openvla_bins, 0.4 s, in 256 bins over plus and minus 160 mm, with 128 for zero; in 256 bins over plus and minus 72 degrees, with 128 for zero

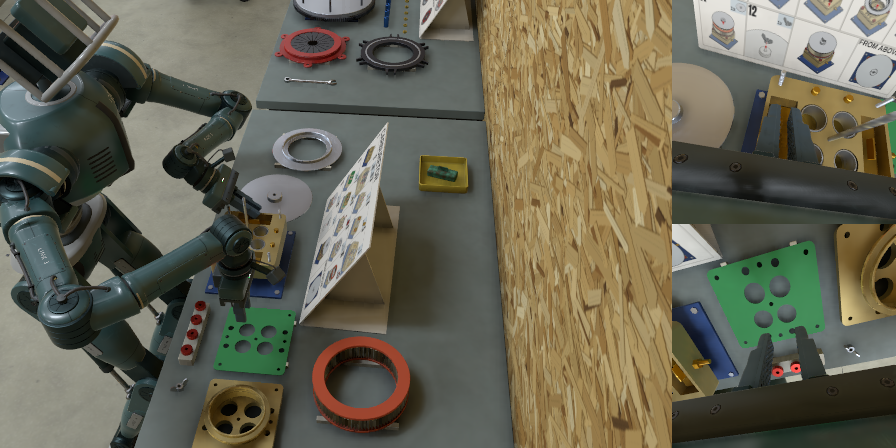R -187 173 1380, 1 73 68, -13 68 -72, 26. L -193 -33 1625, 77 52 37, -11 68 -73, 10. Base. Camera 2019, -1 -73 -68

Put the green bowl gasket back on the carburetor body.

128 128 128 128 128 128 60 128 111 117 128 128 128 23 128 128 128
